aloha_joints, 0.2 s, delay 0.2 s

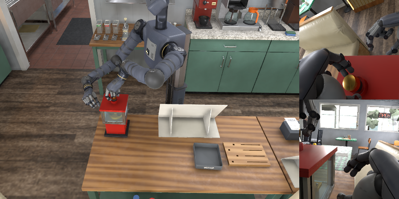R joints 34 15 -39 69 108 -53 -46, 546 55 983, -23 75 -62, 57 62 53, 41, tips 15 19 124, 24 75 125, 6 75 125, -10 40 66, -21 39 60. L joints 104 41 -113 134 50 -81 107, 445 131 1079, 0 0 -100, -99 -13 0, 42, tips 15 -18 124, 24 -75 125, 7 -75 125, -10 -40 66, -21 -39 59. Torso joints 811. Base. Camera 759 1207 2000, -35 -67 -65, -89 46 1
[1.811, 0.723, -1.976, 2.341, 0.880, -1.415, 1.870, 0.44, 0.015, -0.018, 0.124, 0.024, -0.075, 0.125, 0.007, -0.075, 0.125, -0.010, -0.040, 0.066, -0.021, -0.039, 0.059, 0.601, 0.262, -0.679, 1.213, 1.890, -0.924, -0.804, 0.43, 0.015, 0.019, 0.124, 0.024, 0.075, 0.125, 0.006, 0.075, 0.125, -0.010, 0.040, 0.066, -0.021, 0.039, 0.060, 0.811, 0.000, 0.000, 0.000]

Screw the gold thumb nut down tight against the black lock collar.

[1.810, 0.725, -1.977, 2.342, 0.879, -1.414, 1.869, 0.34, 0.015, -0.023, 0.124, 0.024, -0.071, 0.125, 0.007, -0.070, 0.125, -0.010, -0.040, 0.066, -0.021, -0.039, 0.060, 0.601, 0.261, -0.679, 1.213, 1.890, -0.923, -0.804, 0.43, 0.015, 0.018, 0.124, 0.024, 0.075, 0.125, 0.006, 0.075, 0.125, -0.010, 0.040, 0.066, -0.021, 0.039, 0.060, 0.811, 0.000, 0.000, 0.000]
